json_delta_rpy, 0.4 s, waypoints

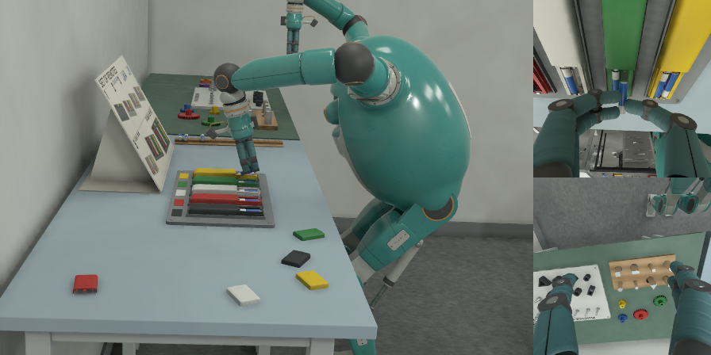R 283 -421 230, 0 0 -100, 0 100 0, 126, tips 0 -75 146, 12 74 147, -12 74 147. L 383 434 48, -28 -2 -96, 8 -100 0, 4, tips 0 11 130, 12 -9 131, -12 -10 131. Base. Camera 347 2093 537, 0 -96 -29, -100 -2 6

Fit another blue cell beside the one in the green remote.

{"right": {"position": {"x": -0.1, "y": -0.1, "z": 0.0}}, "left": {"position": {"x": 0.4, "y": -1.1, "z": -5.2}, "rotation": {"roll": 0.1, "pitch": -0.2, "yaw": -0.2}, "grip": 0.00, "thumb": {"thumb_x": 0.0, "thumb_y": -4.7, "thumb_z": -2.8}, "index": {"index_x": 0.0, "index_y": 4.0, "index_z": -2.2}, "middle": {"middle_x": 0.0, "middle_y": 4.2, "middle_z": -1.5}}, "base": {"forward": 0.1, "left": -0.3, "turn_left": 0.0}}
